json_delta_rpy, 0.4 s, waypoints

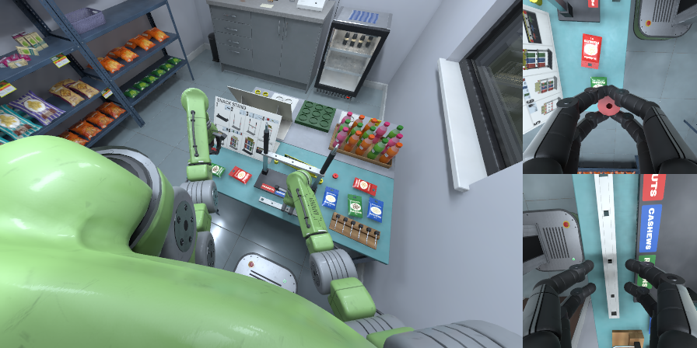R 442 27 80, 0 1 -100, 100 -4 0, 42, tips 18 -29 147, 18 29 147, -18 29 147, -18 -29 147. L 456 421 301, 0 1 -100, -100 0 0, 0, tips 19 1 146, 18 -6 146, -18 -7 145, -18 7 147. Base. Camera 96 29 913, 47 21 -86, 40 -92 0

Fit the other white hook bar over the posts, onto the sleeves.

{"right": {"position": {"x": 1.0, "y": 1.4, "z": -64.5}, "rotation": {"roll": -0.3, "pitch": -0.2, "yaw": 2.9}, "thumb": {"thumb_x": 0.0, "thumb_y": 0.5, "thumb_z": 0.0}, "index": {"index_x": 0.0, "index_y": 0.5, "index_z": -0.1}, "middle": {"middle_x": 0.0, "middle_y": 0.3, "middle_z": 0.1}, "ring": {"ring_x": 0.0, "ring_y": -0.1, "ring_z": -0.1}}, "left": {"position": {"x": -0.1, "y": 0.0, "z": 0.0}, "thumb": {"thumb_x": -0.7, "thumb_y": -4.3, "thumb_z": -2.1}, "index": {"index_x": 0.0, "index_y": 10.2, "index_z": -4.7}, "middle": {"middle_x": 0.0, "middle_y": 6.7, "middle_z": -3.0}, "ring": {"ring_x": 0.0, "ring_y": -10.6, "ring_z": -4.7}}, "base": {"forward": -0.1, "left": 0.1, "turn_left": 0.0}}
